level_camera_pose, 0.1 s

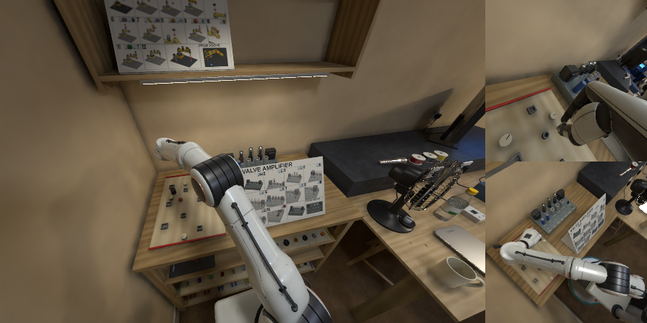R -230 629 672, 0 100 0, 77 0 64, 0, tips 21 55 176, 23 80 179, 9 63 90, -14 61 80, -31 59 73. Base. Camera 1545, 0 61 79, 100 0 0
R442657418500600500577500564000t500500500i500500500m500500500r500500500l500500500 B500500500

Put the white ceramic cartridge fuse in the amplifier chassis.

R453652419501600500577499563000t502518494i503483493m500501499r499501499
